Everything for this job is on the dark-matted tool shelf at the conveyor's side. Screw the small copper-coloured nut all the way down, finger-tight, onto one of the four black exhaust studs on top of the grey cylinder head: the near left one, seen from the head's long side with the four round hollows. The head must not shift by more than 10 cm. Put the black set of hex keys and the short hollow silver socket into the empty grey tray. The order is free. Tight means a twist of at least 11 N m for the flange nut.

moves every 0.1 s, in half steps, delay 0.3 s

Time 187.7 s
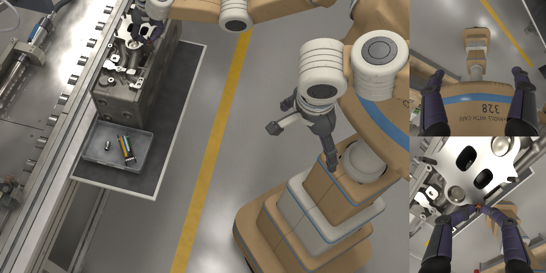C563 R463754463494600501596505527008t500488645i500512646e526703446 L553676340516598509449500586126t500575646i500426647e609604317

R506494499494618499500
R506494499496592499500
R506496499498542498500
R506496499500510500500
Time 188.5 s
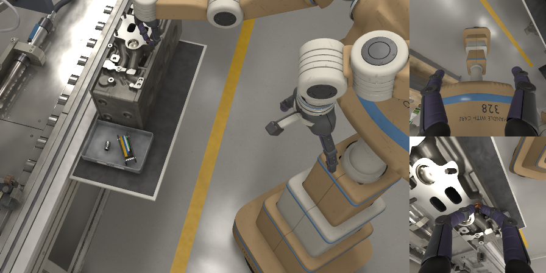C563 R463754463494600501567505426007t500488645i500512645e519693441 L554676340516598509449500586126t500575646i500426647e609604317

Rt500498500i500502500
Rt500496500i500504500
Rt500493500i500507500
Rt500493500i500508500
Ri500506501
Rt500498501
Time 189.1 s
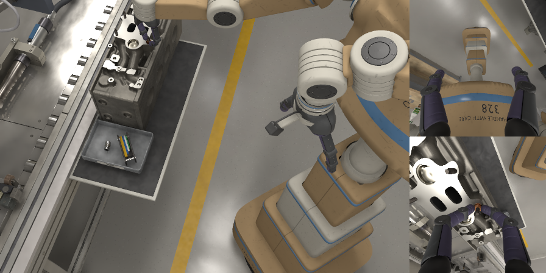C563 R463754463494600501567505426014t500485645i500515646e519693441 L553676340516598509449500586126t500575646i500426647e609604317

R508496499502474500500e507512505
R508496499504426499500e516526514
R508496499506392499500e521532517
R506496499506380499500e522532515
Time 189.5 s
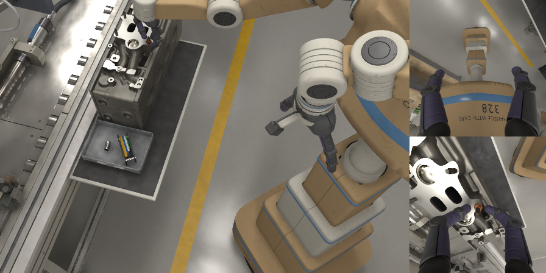C563 R463754463494600501569505428026t500479646i500521647e520694442 L553676340516598509449500586126t500575646i500426647e609604317

R506496499506378499500
R506494499506380499500
R506494499506384499500
R504496499506384499500
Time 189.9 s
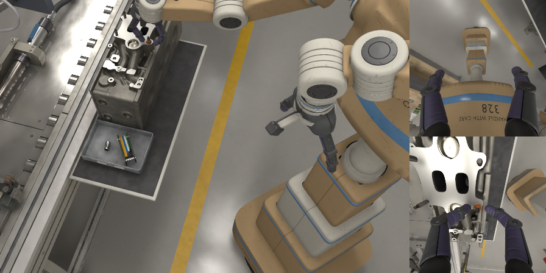C563 R463754463495600501600505500026t500479646i500521647e525702446 L553676340516598509449500586126t500575646i500426647e609604317

R504496499506380499500
R504496497504380499500
R506496499504382499500
R504496499506382499500
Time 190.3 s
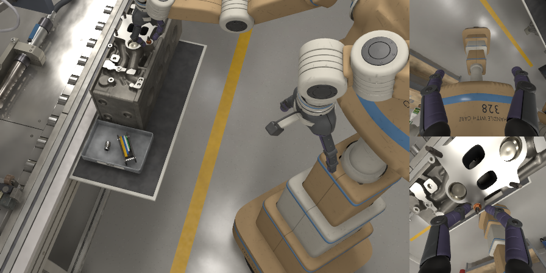C563 R462754463496600502563501577026t500479646i500521647e528706447 L553676340516598509449500586126t500575646i500426647e609604317

R504496499506380499500
R504496499504382499500
R504496499506378499500
R504496499506382499500
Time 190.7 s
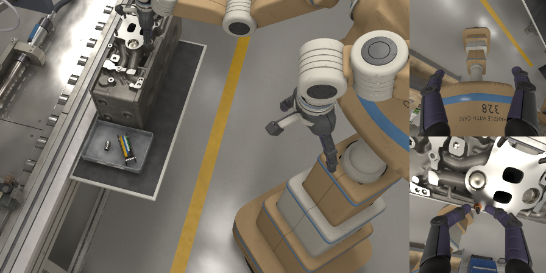C563 R462754463496600502480497598026t500479646i500521647e530709447 L553676340516598509449500586126t500575646i500426647e609604317

R504496499506380499500
R504496497506380499500
R504496497506382499500
R504496499506382497500
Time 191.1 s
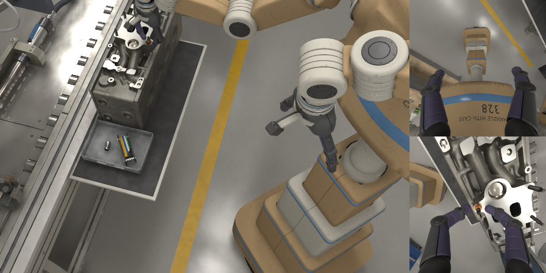C563 R462754463495600502410495544026t500479646i500521647e531710446 L553676340516598509449500586126t500575646i500426647e609604317

R504496499506378497500
R504496499506380499500
R504496497506382499500
R506496497506380497500
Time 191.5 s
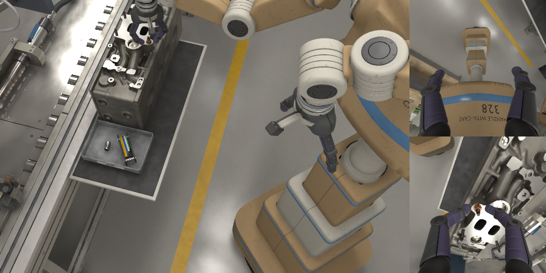C563 R463754462495600502410496458026t500479646i500521647e530708446 L553676340516598509449500586126t500575646i500426647e609604317

R506496499506380497500
R506494499506382499500
R504494499506380499500
R506494499506380499500e480462531
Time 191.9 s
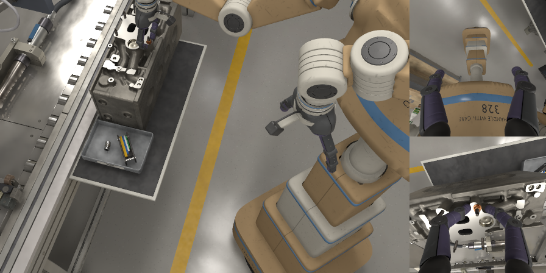C563 R463754462495600501477500403026t500479646i500521647e527705447 L553676340516598509449500586126t500575646i500426647e609604317

R506494499506382499500
R506494499506384497500
R506494499506382497500
R508494499506382499500
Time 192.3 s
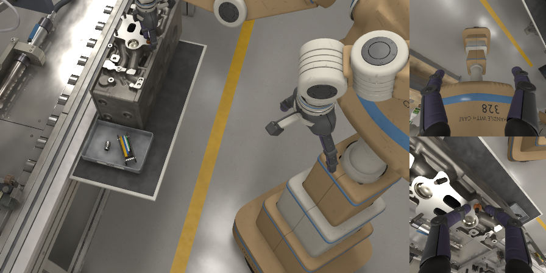C563 R463754463494600501562505422026t500479646i500521647e524698452 L553676340516598509449500586126t500575646i500426647e609604317

R508494499504406499500
R508494499502454500500
R506494499500490500500
hold
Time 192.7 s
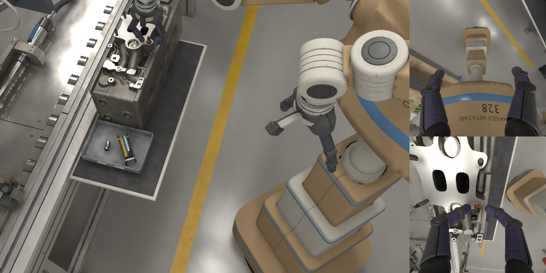C563 R463754463495600501600505497026t500479646i500521647e522691457 L553676340516598509449500586126t500575646i500426647e609604317

hold
Rt500506500i500495500
hold
Rt500506500i500495500
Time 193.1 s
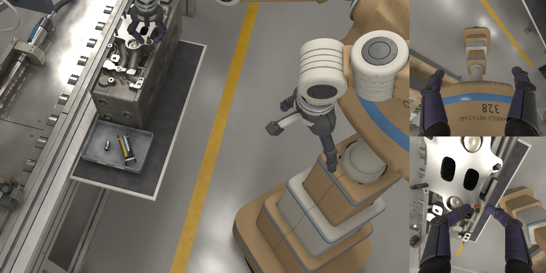C563 R463754464495600501600505508026t500479646i500521647e522691458 L553676340516598509449500586126t500575646i500426647e609604317

Rt500506500i500494500
Rt500506500i500495500
Rt500506500i500494500
Rt500502499i500498499
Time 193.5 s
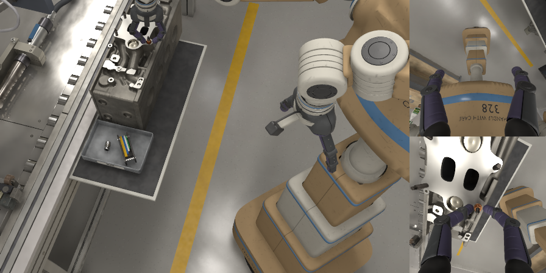C563 R463754464495600501600505508017t500484646i500517647e522691458 L553676340516598509449500586126t500575646i500426647e609604317

Rt500506497i500492496
Rt500510495i500486494
Rt500512494i500484493
R508496499498526500500e503512492
R508496499496574501500t500512495
R508496497494606503500
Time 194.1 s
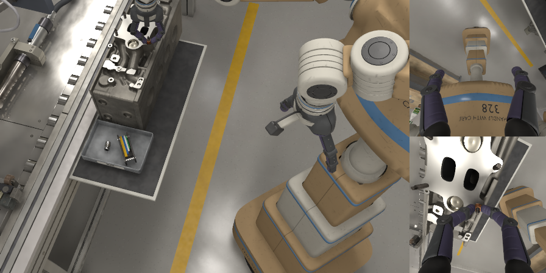C563 R463754464495600501600505508008t500488646i500513646e522691458 L553676340516598509449500586126t500575646i500426647e609604317

R506496497494618503500
R506496497494622501500e512536472
R506496497494620501500
R506496497494620503500
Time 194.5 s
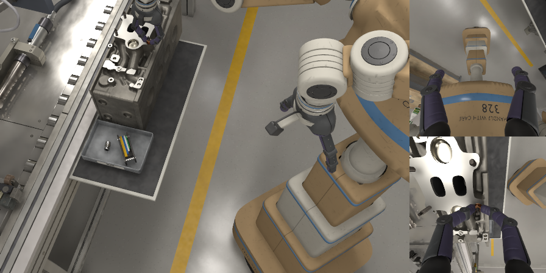C563 R463754463494600501582505442007t500489646i500512646e523696454 L553676340516598509449500586126t500575646i500426647e609604317

R506496497496618503500
R506498497494618501500
R506498497494618503500
R504498497494622503500
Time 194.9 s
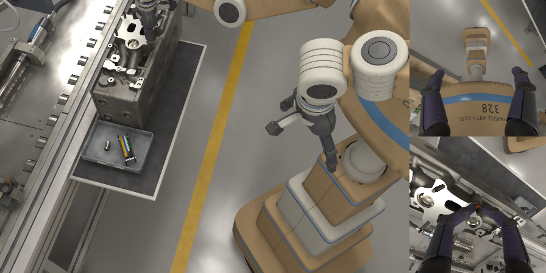C563 R463754463495600501505501400007t500489646i500512646e526703448 L553676340516598509449500586126t500575646i500426647e609604317

R504498497494622503500
R503496495494620503500
R503496495494620503500
R502498498494620501500
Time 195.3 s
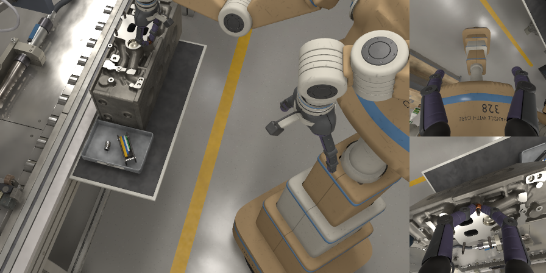C563 R463754463495600501426497433007t500489646i500513646e529708446 L553676340516598509449500586126t500575646i500426647e609604317

R502498498494622503500
R504496497496620503500
R504496497494620503500
R502498500494620503500
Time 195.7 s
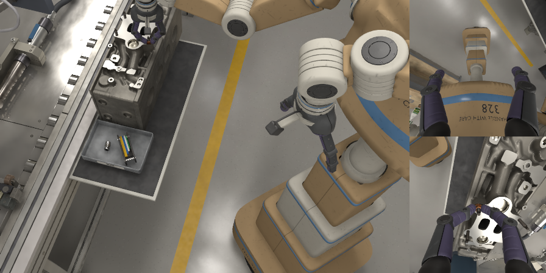C563 R463754462495600501400495505007t500489646i500513646e530709446 L553676340516598509449500586126t500575646i500426647e609604317

R502496500494620503500
R504496499494618503500
R504498499494620501500
R504498499494620501500
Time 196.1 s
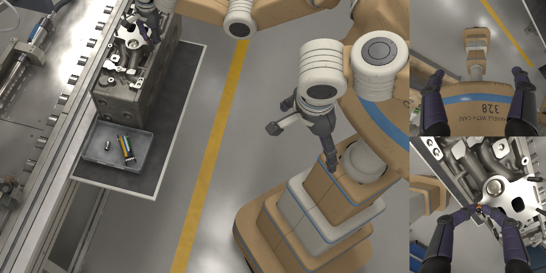C563 R462754463495600501443496582007t500490646i500513646e531709446 L553676340516598509449500586126t500575646i500426647e609604317

R504496501494622501500
R506496501494620501500
R506496499494620501500
R506496499496620501500
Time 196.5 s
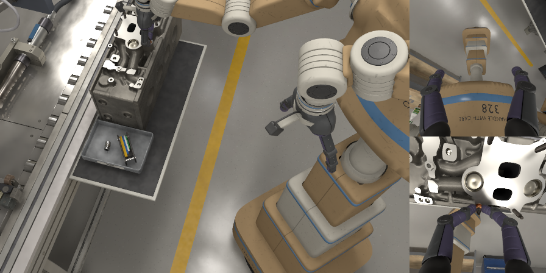C563 R462754463495600501539501592007t500489646i500513646e529707447 L553676340516598509449500586126t500575646i500426647e609604317

R506496499494620501500
R508496499494620501500
R508496497494620501500e479472481
R506496497494620501500
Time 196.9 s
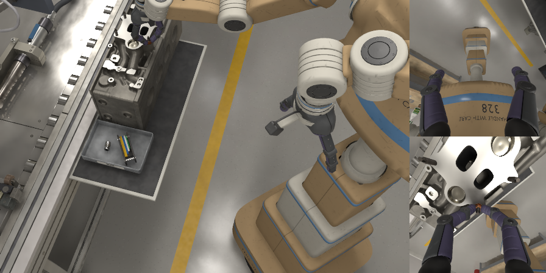C563 R462754463495600501596505527007t500489646i500512646e525702446 L553676340516598509449500586126t500575646i500426647e610604317

R506496499494620501500
R508496497496592501500
R508496497498546500500
hold
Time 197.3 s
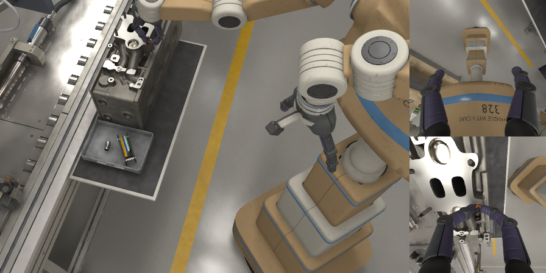C563 R463754463494600501581505442007t500489646i500512646e520696443 L554676340516598509449500586126t500575646i500426647e609604317

hold
hold
Rt500506498i500493498
R508496497500500500500t500501500i500499500
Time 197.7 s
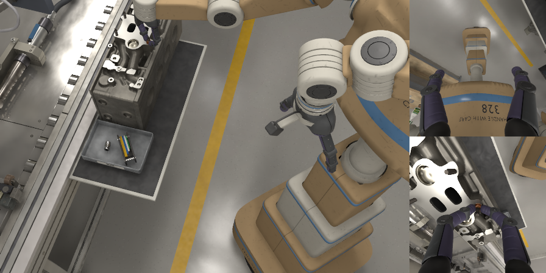C563 R463754463494600501567505426007t500489646i500512646e519694441 L553676340516598509449500586126t500575646i500426647e609604317

Rt500498500i500502500
Rt500496500i500504500
Rt500490499i500509500
Rt500490499i500509500
Rt500491499i500505501
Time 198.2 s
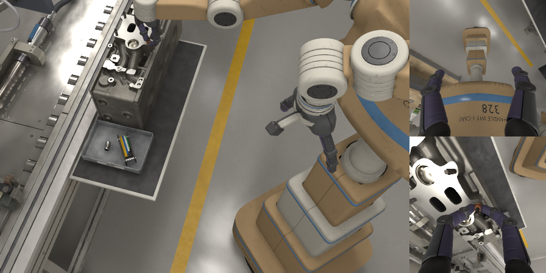C563 R463754463494600501567505426011t500486647i500513646e519694441 L553676340516598509449500586126t500575646i500426647e609604317

Rt500498500
R506494499502474500500t500502500
R506494499504426499500e514522512
R506494499506392499500
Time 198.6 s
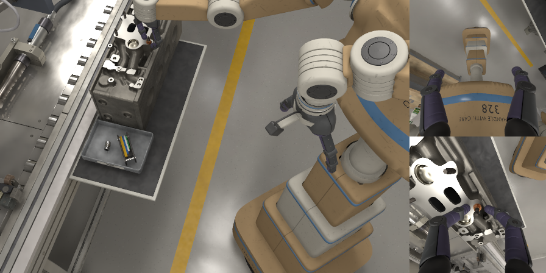C563 R463754463494600501568505426029t500476646i500521646e519694441 L553676340516598509449500586126t500575646i500426647e609604317

R506494499506382499500
R506494499506380499500
R506494499506378499500
R506496499506380499500
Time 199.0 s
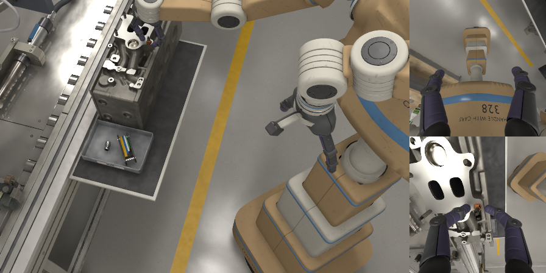C563 R463754463495600501594505465026t500478646i500521647e522698444 L553676340516598509449500586126t500575646i500426647e609604317

R506496499506380499500
R504496499504382499500
R504496499504380499500
R504496499506380501500
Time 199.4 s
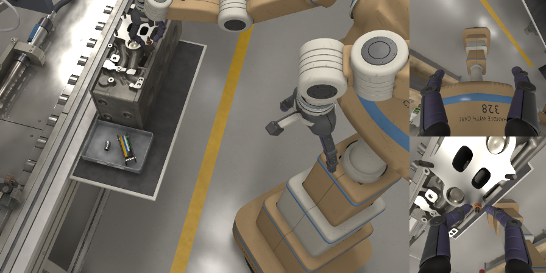C563 R463754463496600502579502561026t500478646i500521647e527705447 L553676340516598509449500586126t500575646i500426647e609604317

R504496499506380501500
R506496499506382499500
R506496499506382499500
R504496499506380499500
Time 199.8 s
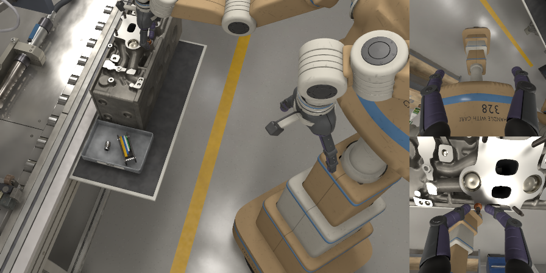C563 R462754463495600502501498600026t500478646i500521647e530708447 L553676340516598509449500586126t500575646i500426647e609604317

R504498499506378497500
R504496499506380497500
R504496499506382499500
R502494498506380499500
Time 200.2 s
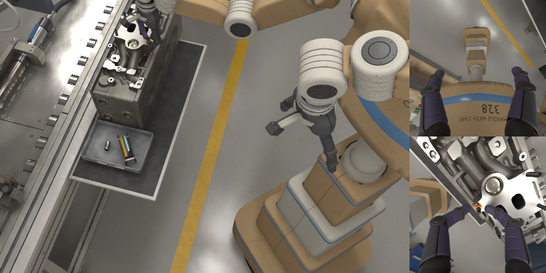C563 R462754463495600502423495563026t500478646i500521647e531710446 L553676340516598509449500586126t500575646i500426647e609604317

R502494498506380499500
R504494499506380497500
R506496499506382497500
R504496499506382499500
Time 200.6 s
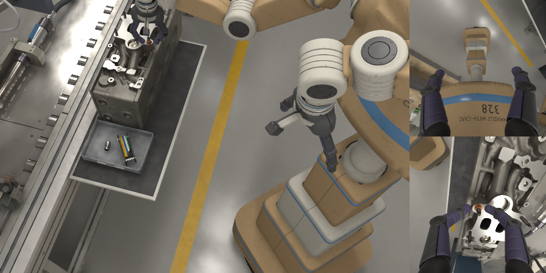C563 R463754462494600502403495478026t500478646i500521647e531709446 L553676340516598509449500586126t500575646i500426647e609604317

R504496499506380499500
R504496499506380499500
R504496497506380499500
R506496497508378497500e479464525
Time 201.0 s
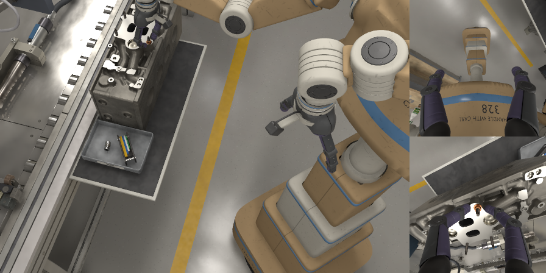C563 R463754462494600502455499410026t500478646i500521647e528706447 L553676340516598509449500586126t500575646i500426647e609604317

R506494497508380497500
R506494499506382497500
R506494499506380499500
R506494501506380499500
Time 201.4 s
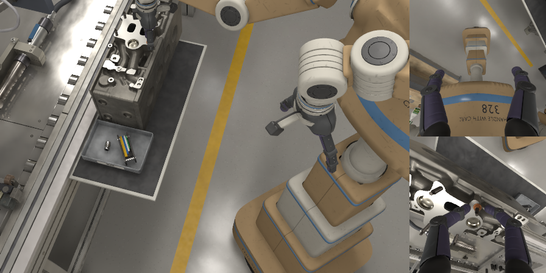C563 R463754463495600502542504409026t500478646i500521647e525700450 L553676340516598509449500586126t500575646i500426647e609604317

R506494499506380497500
R508494499504406497500e492474517
R508494499500454500500e499494506
hold
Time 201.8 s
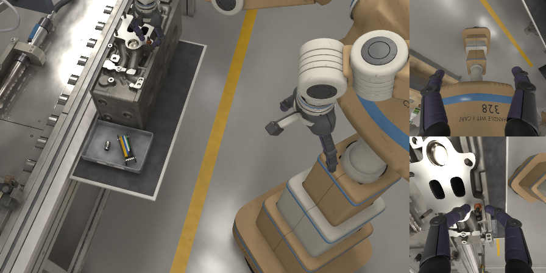C563 R463754463494600502594506466026t500478646i500521647e523695455 L553676340516598509449500586126t500575646i500426647e609604317

hold
Rt500505500i500494500
hold
Ri500494500
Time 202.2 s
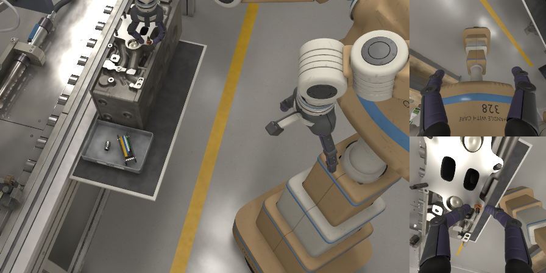C563 R463754463495600501599505509026t500478646i500521647e522692457 L553676340516598509449500586126t500575646i500426647e609604317

Rt500505500i500494499
Ri500494499
Rt500505500i500499500
Rt500505500
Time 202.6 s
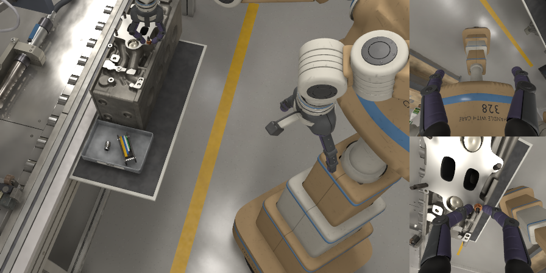C563 R463754463495600501600505508016t500483646i500515647e522692457 L553676340516598509449500586126t500575646i500426647e609604317

Rt500502499i500495498
Rt500506497i500488495
Rt500509495i500481492
R506496499500508500500
R506494499498550500500t500509496
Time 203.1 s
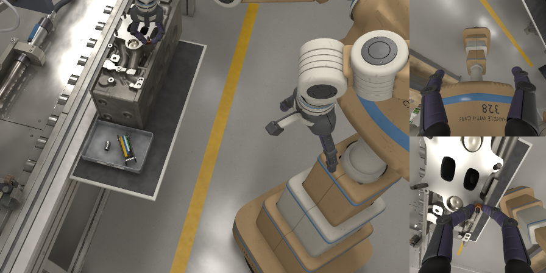C563 R463754463495600501600505508011t500487646i500515647e522692457 L553676340516598509449500586126t500575646i500426647e609604317

R506494497496594503500
R506496499494618503500t500510496i500484493e509532479
R506496499494622503500
R508496499494622501500
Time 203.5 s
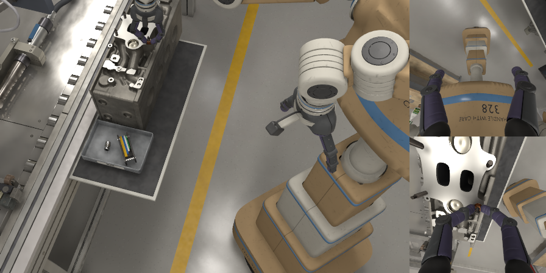C563 R463754463495600501599505484008t500487646i500512646e522692457 L553676340516598509449500586126t500575646i500426647e609604317

R508496499494620501500
R508496499494620503500
R508496497494618503500
R508496497494620503500
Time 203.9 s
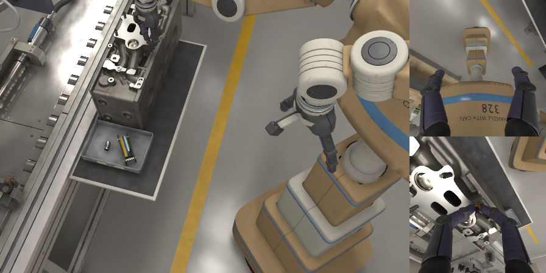C563 R463754463495600501538503407008t500488646i500512646e525701450 L553676340516598509449500586126t500575646i500426647e609604317

R508496499494620501500
R506496499494620501500
R506498497496620501500
R506498497496620503500
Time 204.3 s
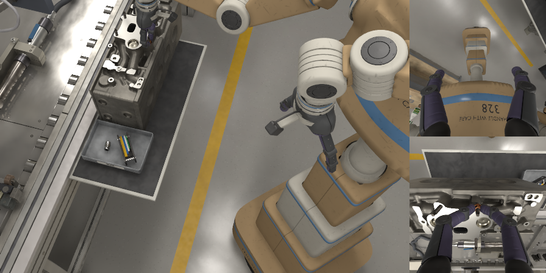C563 R463754463494600501461499408007t500488646i500511646e528705447 L553676340516598509449500586126t500575646i500426647e610604317

R506498499494618503500
R506496499494618503500
R506498499494618501500
R504496499494618501500
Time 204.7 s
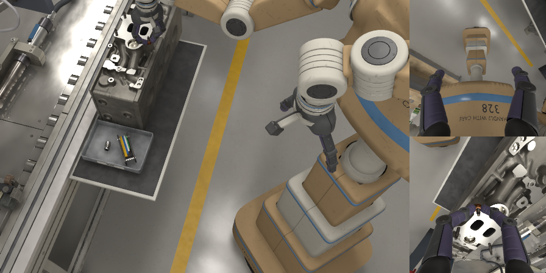C563 R463754462494600501401495485007t500489645i500512646e531709446 L553676340516598509449500586126t500575646i500426647e610604317

R504496499494620501500
R506496499496620501500
R506496499496618501500
R506496499494620503500
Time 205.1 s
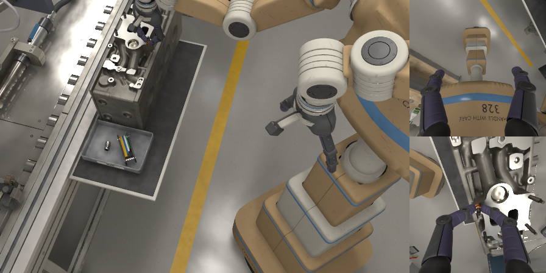C563 R462754463495600501426496567007t500489645i500513646e531710446 L553676340516598509449500586126t500575646i500426647e610604317

R506496499494620503500
R506496499494622501500
R506498499494620499500
R506498499496618499500
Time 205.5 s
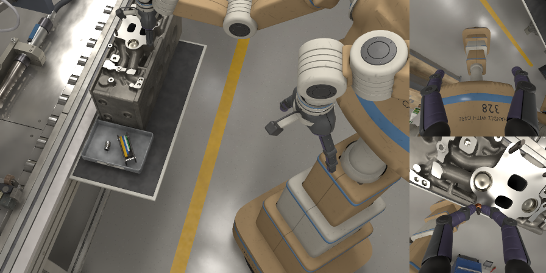C563 R462754463494600501506500600007t500489645i500513646e531709447 L553676340516598509449500586126t500575646i500426647e610604317

R506496499496618501500
R504496499494618501500
R506496499494620501500
R506498499496620501500
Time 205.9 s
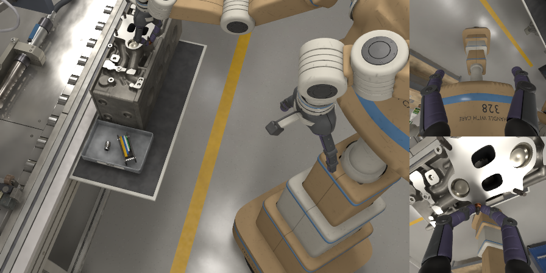C563 R463754463494600501582504557007t500488645i500512646e527705447 L553676340516598509449500586126t500575646i500426647e610604317

R506498499496618499500
R506496499494620499500i500486495
R506496499494612501500
R506498499498572500500
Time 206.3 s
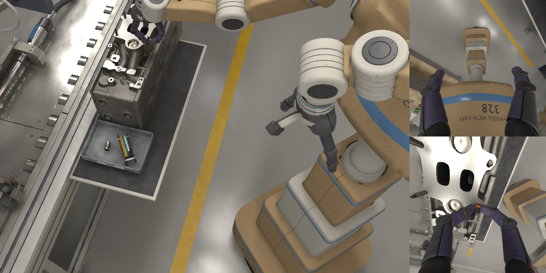C563 R463754463494600501596506471007t500488646i500511645e522699444 L554676340516598509449500586126t500575646i500426647e609604317

R508496499500524498500
hold
hold
Rt500508497i500490496
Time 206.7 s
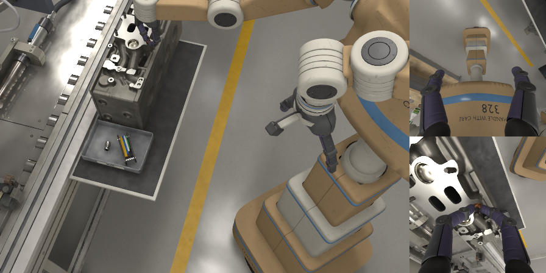C563 R463754463494600501567505426007t500487646i500511646e519694441 L553676340516598509449500586126t500575646i500426647e609604317

Rt500503499i500497499
Rt500499500i500501500
Rt500497500i500503500
Rt500495500i500505500
Rt500491500i500510500
Rt500491500i500508500
R506496501t500492500
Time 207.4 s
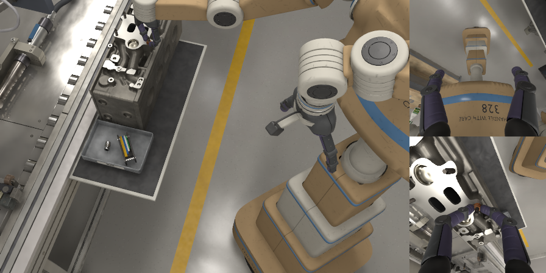C563 R463754463494600501567504426011t500485646i500513646e519693441 L553676340516598509449500586126t500575646i500426647e609604317

R506496501502492500500t500495500e505508503
R506496501504450499500
R508496499504404499500t500500501i500500501
R508494499506384499500t500502501
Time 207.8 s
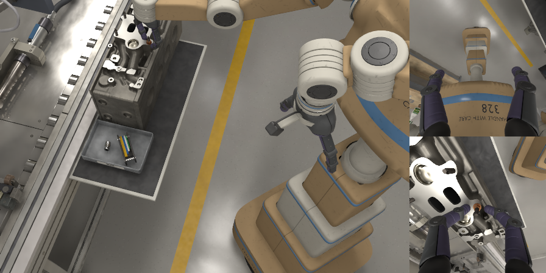C563 R463755463495600501568504427028t500476646i500521646e519694441 L553676340516598509449500586126t500575646i500426647e609604317

R506494499506378499500
R506494499506380499500t500503500
R506494499506382499500
R506494499506382499500
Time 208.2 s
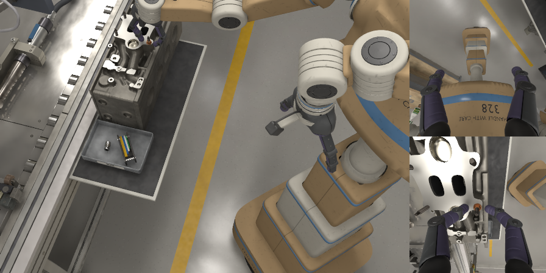C563 R463754463495600502599505487029t500476646i500521647e524701445 L553676340516598509449500586126t500575646i500426647e609604317

R504494499504382499500
R504496499504380499500
R504496499506380499500
R504496499506378499500
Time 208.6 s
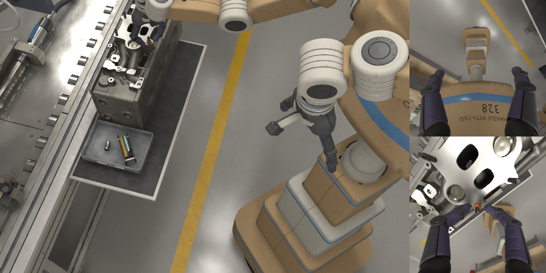C563 R463754463495600502572502570027t500478646i500521647e528706447 L553676340516598509449500586126t500575646i500426647e609604317

R504496499506380499500
R504496499506380499500
R504496497506380499500
R504496497506380499500
